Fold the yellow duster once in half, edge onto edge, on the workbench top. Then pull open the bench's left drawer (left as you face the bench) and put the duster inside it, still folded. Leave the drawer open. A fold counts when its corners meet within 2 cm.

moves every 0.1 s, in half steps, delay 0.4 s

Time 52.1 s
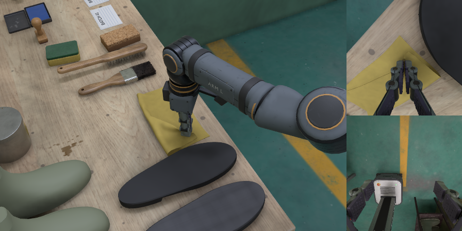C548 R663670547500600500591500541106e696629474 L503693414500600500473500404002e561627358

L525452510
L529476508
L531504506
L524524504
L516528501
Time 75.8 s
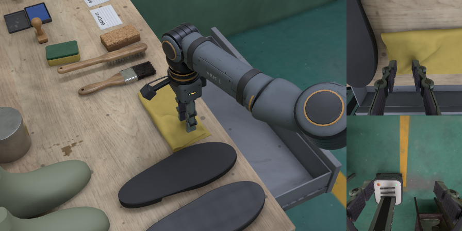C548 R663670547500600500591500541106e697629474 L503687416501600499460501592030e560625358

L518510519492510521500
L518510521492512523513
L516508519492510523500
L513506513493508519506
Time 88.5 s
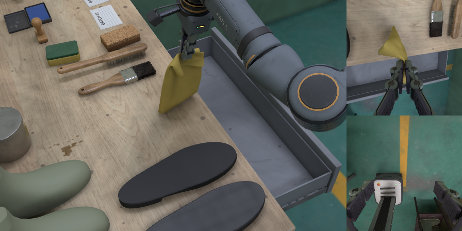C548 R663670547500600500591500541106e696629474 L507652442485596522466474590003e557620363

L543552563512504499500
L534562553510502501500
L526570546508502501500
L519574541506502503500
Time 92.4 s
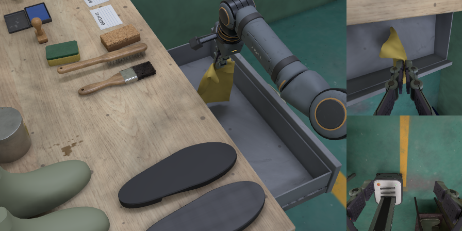C548 R663670547500600500591500541106e696629474 L528689464489593535471464588003e575645374

L531556437483498493500
L531556435484500495500
L531556435484500495500
L531556437483498493500
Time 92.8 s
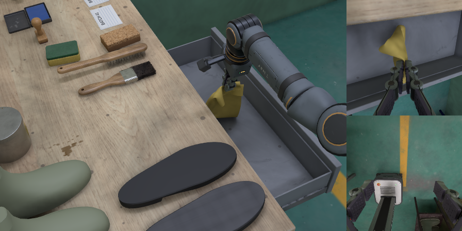C548 R663670547500600500591500541106e696629474 L533700453492596525469474591003e577646366

L531556437483498493500
L529552441486498495500
L527548444488500495500
L526544448488498495500
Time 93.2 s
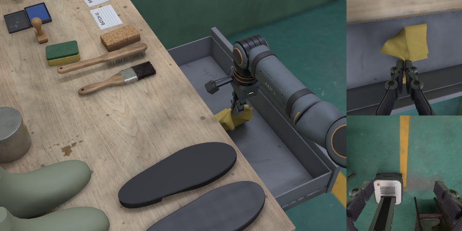C548 R663670547500600500591500541106e696629474 L539711441495599515468484593003e580648360

L526542450490498497500
L524538456492498497500
L521536460492498499500
L514532471
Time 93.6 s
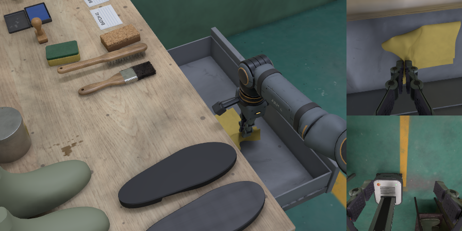C548 R663670547500600500591500541106e696629474 L543721430498600506467494594003e583649356

L509528483
L505524494
L504522498
L502514500500500500500
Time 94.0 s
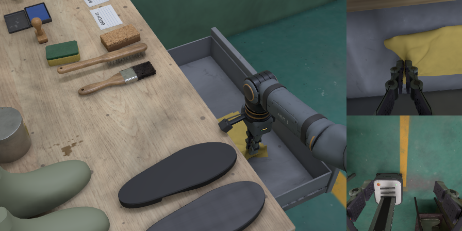C548 R663670547500600500591500541106e696629474 L547728422499600501465499594003e586650353

hold
hold
hold
L502504494500500500510
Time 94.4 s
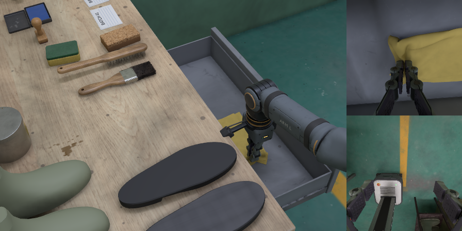C548 R663670547500600500591500541106e696629474 L547732422500600501465499594003e588651355

L503504490500500500519
L507504485
L507504483500500498530
L507504481
L507504483
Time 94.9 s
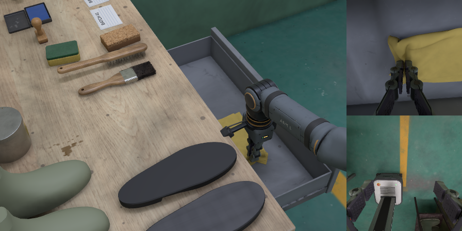C548 R663671547500600500591500541106e696629474 L547732422499600501466499594003e588651354

hold
L503502494
L503496494
L502488496
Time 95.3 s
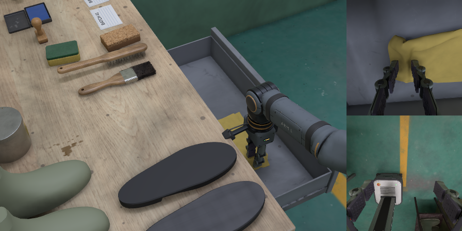C548 R663670547500600500591500541106e696629474 L548732419500600501466499594034e587650351

L498478500
L495470506
L493462509
L491458511
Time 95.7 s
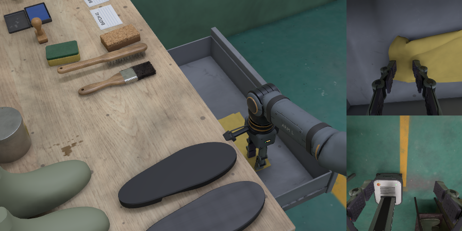C548 R663671547500600500591500541106e696629474 L549732418500600501466499594034e587650350

L491462511
L493472507
L496484504
hold
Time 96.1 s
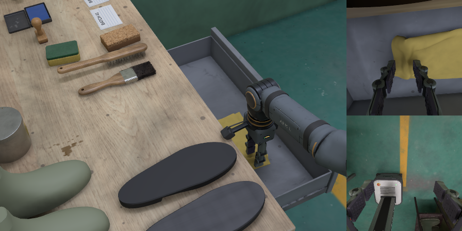C548 R663670547500600500591500541106e696629474 L547726420500600501466499594034e584647350

L502496500
hold
hold
L500498502500504502500
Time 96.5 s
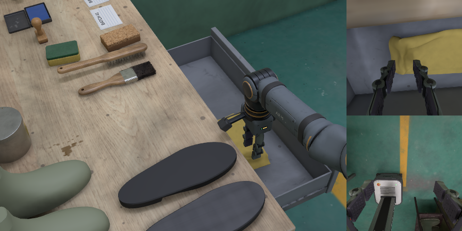C548 R663670547500600500591500541106e696629474 L546722421500600501466499594034e582646350

L498498506500510504500
L495498510500516504500
L491498517502522504503
L488500521502528506500
L486502525503532508505
L484500527503536508500
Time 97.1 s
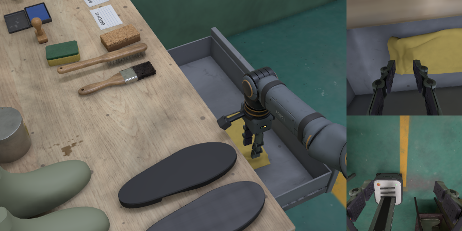C548 R663670547500600500591500541106e696629474 L545722422499600501469499595034e583647351

L484500529503538508500
L484500529503538508500
L484500529505538510504
L484500529505538508500
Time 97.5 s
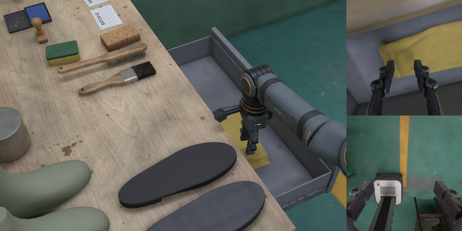C548 R663670547500600500591500541106e696629474 L542723427496600503491497600039e584649355

L482498530503538508500
L482500530503538508500
L484500529503538510504
L484500527505538510500
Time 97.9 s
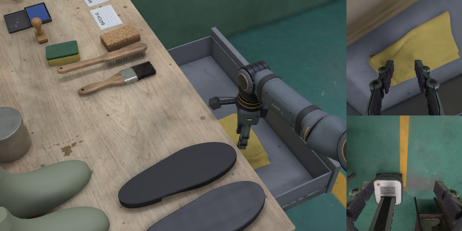C548 R663670547500600500591500542106e696629474 L539723432492600506513495599043e584651360

L482498530505538510503
L484500529503538508500
L485500531503538508500
L484500529503538508500
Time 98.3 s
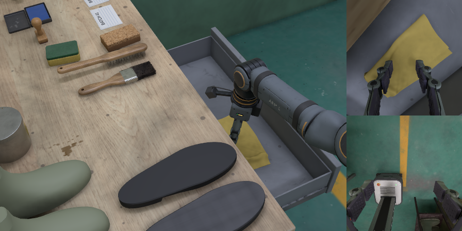C548 R663670547500600500591500541106e696629474 L535724439489599511541494591047e585652365

L482498530505540508504
L484500529505538508500
L484500529505538508500
L484500527503536508500
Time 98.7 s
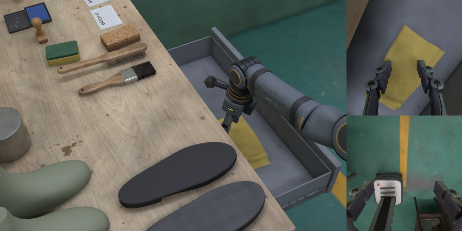C548 R663670547500600500591500541106e696629474 L532724444488598515560495580050e584652370

L486498525503534508500
L488498523503528508500
L492498519502524506503
L495498512502518504500
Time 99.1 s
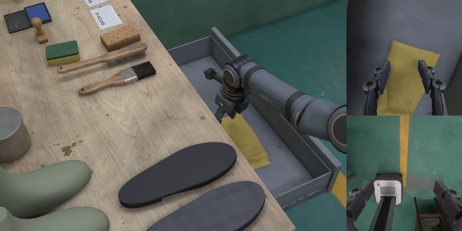C548 R663670547500600500591500541106e696629474 L529725450488597521579496561054e583651375

L497496508502512504500
hold
L500498500500502502500
L502498498
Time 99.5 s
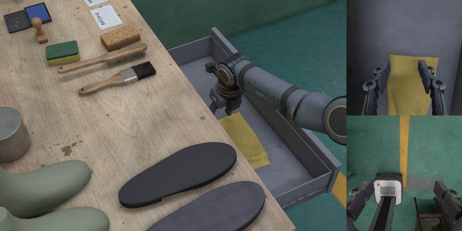C548 R663670547500600500591500541106e696629474 L526725454489596524589499546054e582650379

hold
hold
hold
hold
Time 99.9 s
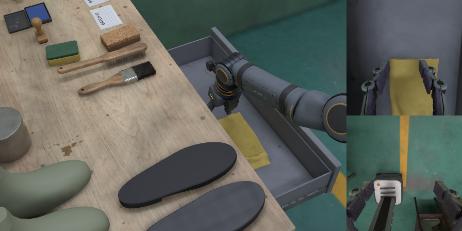C548 R663670547500600500591500541106e696629474 L525725455488596525591500542057e582650380

L502500498
L502504500
L502508500500502498500
L504510500
L504510500
L504510500
L502508500
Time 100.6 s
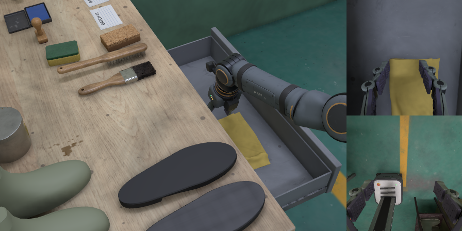C548 R663670547500600500591500541106e696629474 L525727455489596525591499541057e582650380

L504508500
L506506500
L508506501
L510504501
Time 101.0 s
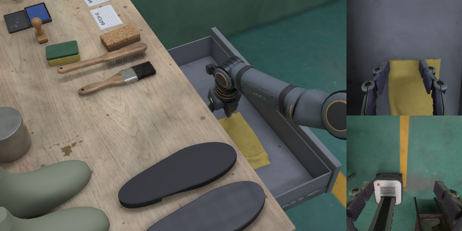C548 R663670547500600500591500541106e696629474 L526729455490596525591499541057e583650382

L512502503
L512500503
L512500503
L510500501
